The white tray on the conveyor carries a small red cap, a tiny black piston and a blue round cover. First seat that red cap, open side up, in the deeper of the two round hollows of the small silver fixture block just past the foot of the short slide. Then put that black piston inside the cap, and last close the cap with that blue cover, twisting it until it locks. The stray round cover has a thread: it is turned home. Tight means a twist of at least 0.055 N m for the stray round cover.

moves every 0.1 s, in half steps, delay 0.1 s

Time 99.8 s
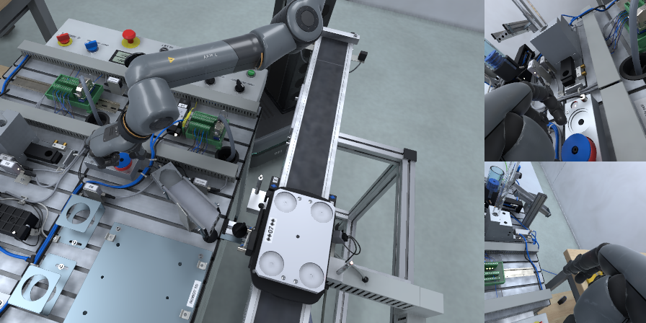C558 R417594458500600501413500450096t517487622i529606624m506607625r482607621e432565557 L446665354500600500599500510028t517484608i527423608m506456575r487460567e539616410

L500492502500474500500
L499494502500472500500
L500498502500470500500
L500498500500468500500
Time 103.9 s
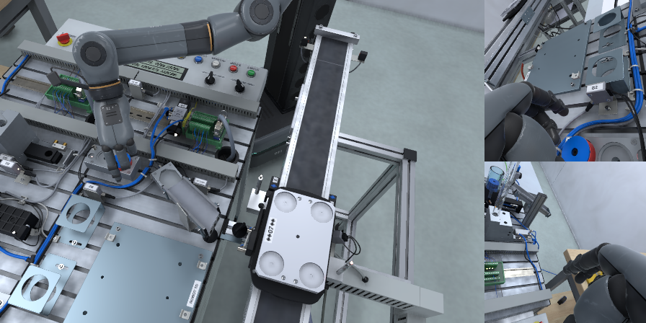C558 R417594458500600501413500450096t517487622i529606624m506607625r482607621e432566557 L446663355500600501467499594089t517510622i529397624m506411625r487460567e518620422

Li500497499m500482499
Lm500492499
Lt500498500i500501500m500500499
Lt500497501i500503501m500502500r500500499
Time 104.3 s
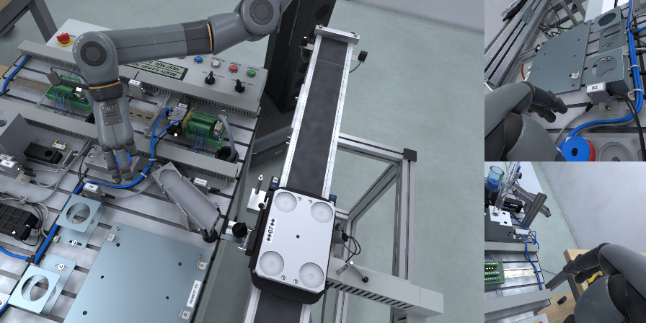C558 R417594458500600501413500450096t517487622i529606623m506607625r482607621e432566557 L446663355500600501467499594096t517512622i529395623m506394625r487460567e518620422

Lt500491502i499508502m500507500r500500497
Lt500496501i500503501m500504500r500499500
L500502502t500495501i500503500r500500501
Lt500499500i500499500
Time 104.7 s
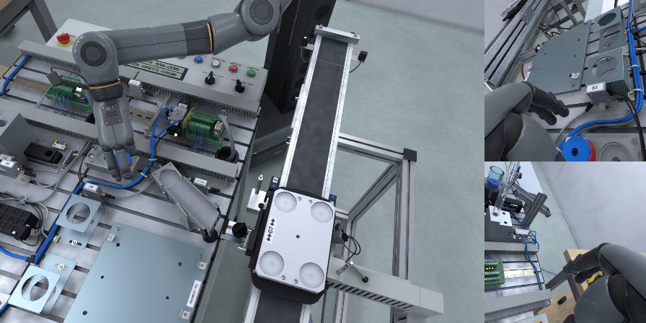C558 R417594458500600501413500450096t517487622i529606623m506607625r482607621e432566557 L446664355500600501467499594089t517506624i528401625m506399624r487460566e518620422

L500504500t500495501i500502500m500503500r500500499
Lt500498500r500499500
L500502500t500496500i499507500m500505500r500500501
L500502500i500503499m500505500r500500501
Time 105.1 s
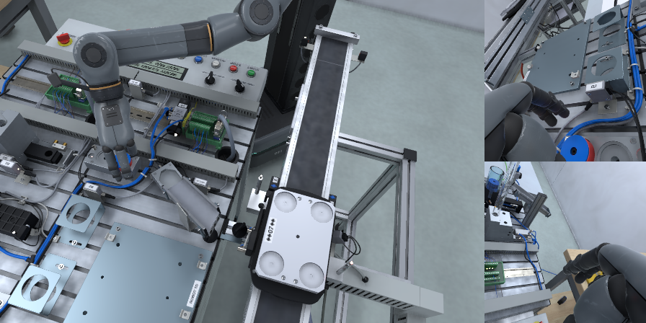C558 R417594458500600501413500450096t517487622i529606623m506607625r482607621e432566557 L446664355500600501467499594083t517502624i528403625m506402624r487459566e518620422

L500504500t500495499i500505499m500507500
L500504500i500504500
L500504500t500494500i499506500m500505500
Lt500494500i499506500m500505500
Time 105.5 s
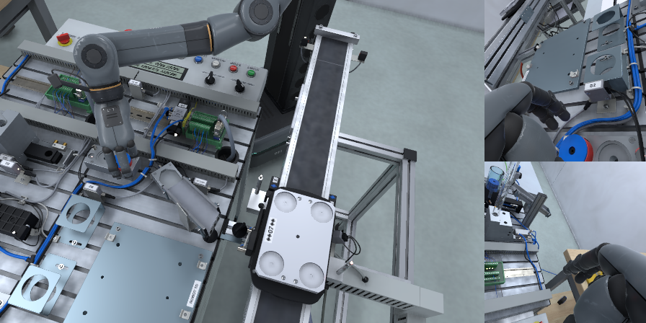C558 R417594458500600501413500450096t517487622i529606623m506607625r482607621e432566557 L446665355500600501467499594072t517497623i528409625m506409624r487460567e518620423

L502504501t500494500i500505500m500507500
Lt500495500i499506500m500505500
L502502500t500495500i499506500m500505500
Lt500499500i500501500m500501500
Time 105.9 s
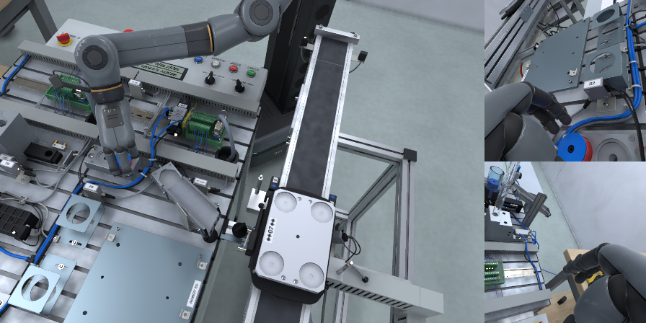C558 R417594458500600501413500450096t517487622i529606623m506607625r482607621e432566557 L446666355500600501467499594057t517490623i527418625m506416624r487460567e518621423

Lt500495500i500501500m500503500r500500499
Lt500498500i500502500r500500499
L500502500i500501500m500501500
Lt500495500i500504500m500503500r500500499
Lt500499500i500501500m500501500r500500501
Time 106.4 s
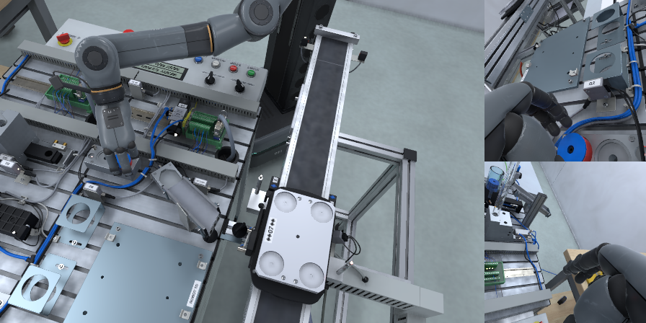C558 R417594458500600501413500450096t517487622i529606624m506607625r482607621e432566557 L446666355500600501467499594051t517487623i527419625m506419624r487460566e518621423

Lt500495500i500502500m500503500r500500499
Lt499501500m500501500r500500501
hold
Lt500499500m500501500
Lt500494500i500503500m500503500r500500499
Lt500495500i500505500m500505500r500501500
Lt500492500i499510500m500510500r500500501
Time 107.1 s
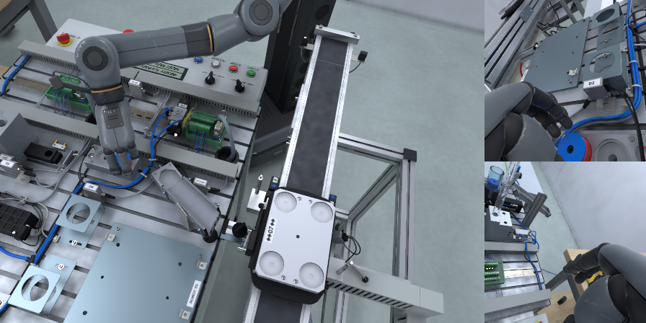C558 R417594458500600501413500450096t517487622i529606624m506607625r482607621e432566557 L446666355500600501467499594042t517482623i526423625m506423624r487460566e518621423

Lt500499500i500501500m500501500r500500501
Lt500495499i500502499m500502499r500499498
Lt500494499i500501499m500501499r500500497
Lt501493499i500504500r500500497
